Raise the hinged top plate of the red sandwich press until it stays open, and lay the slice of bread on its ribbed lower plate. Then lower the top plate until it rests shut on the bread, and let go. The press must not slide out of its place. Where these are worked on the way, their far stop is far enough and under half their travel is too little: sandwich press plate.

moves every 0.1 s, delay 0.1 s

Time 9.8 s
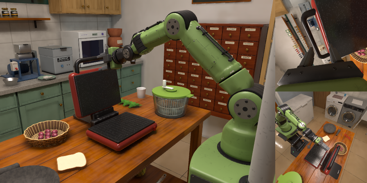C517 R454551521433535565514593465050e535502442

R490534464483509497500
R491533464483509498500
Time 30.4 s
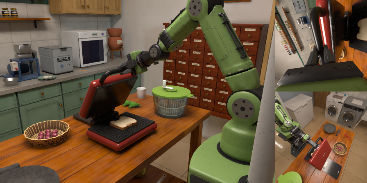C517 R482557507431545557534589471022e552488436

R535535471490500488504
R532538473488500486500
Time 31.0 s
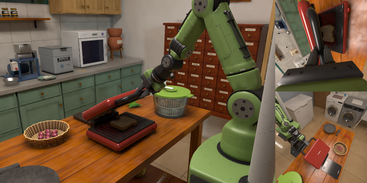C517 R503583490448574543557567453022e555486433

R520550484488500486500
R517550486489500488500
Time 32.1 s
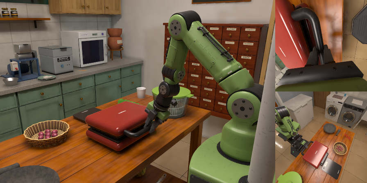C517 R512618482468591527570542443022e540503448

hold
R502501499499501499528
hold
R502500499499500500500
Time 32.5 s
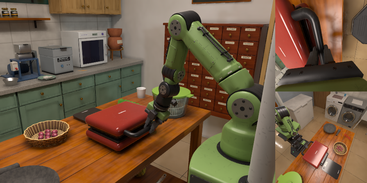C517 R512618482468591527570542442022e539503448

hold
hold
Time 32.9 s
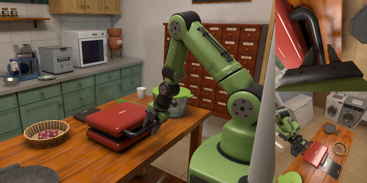C517 R513619482468591526570541442048e539503448

hold
R502494499
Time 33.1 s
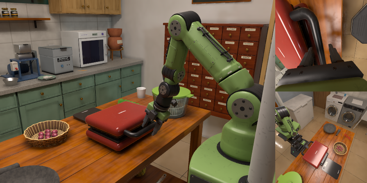C517 R513619482468591526570541442050e540503448

R505486496
R508476494499500499540
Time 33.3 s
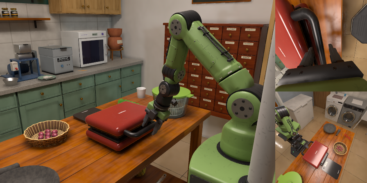C517 R513617482468591526570541442050e540503448

R510466493498500497540
R509461494496500495540
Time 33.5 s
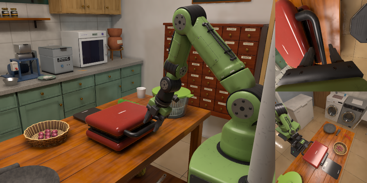C517 R515611480469592525571540442050e543499445

R506460496494500493540
R503465498493500492540
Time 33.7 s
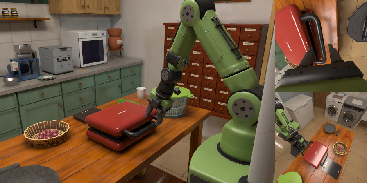C517 R516603479473594522572535441050e547493440

R502473498494500493540
R502483499496500495540
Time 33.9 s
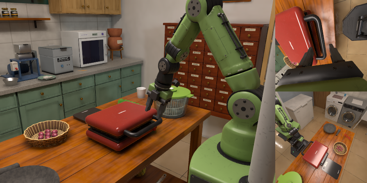C517 R517596479478596518574528439061e551489436

R501492500
R501497500
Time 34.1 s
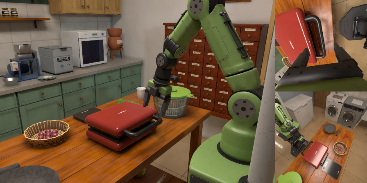C517 R517593479481597515575524438090e552488434

hold
hold
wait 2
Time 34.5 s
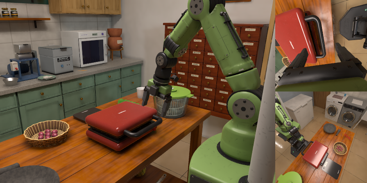C517 R517593479481597515575524438094e552488434

hold
hold
R500500500
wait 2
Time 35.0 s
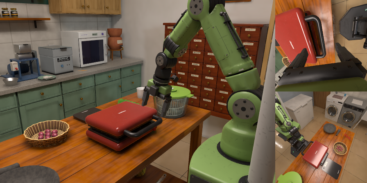C517 R517593479481597515575524438094e552488434

R501499500
hold
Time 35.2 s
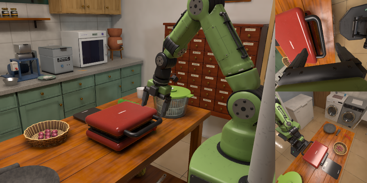C517 R516593479481597515575524438094e552488434

hold
hold
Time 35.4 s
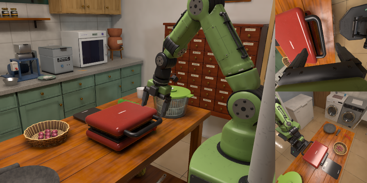C517 R516593479481597515575524438094e552488434

hold
hold
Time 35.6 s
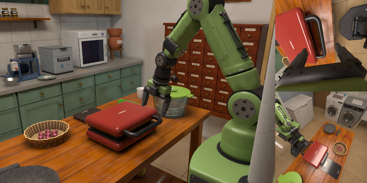C517 R516593479481597515575524438094e552488434

hold
hold
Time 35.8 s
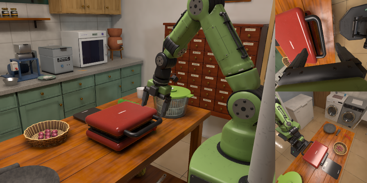C517 R516593479481597515575524438094e552488434

done
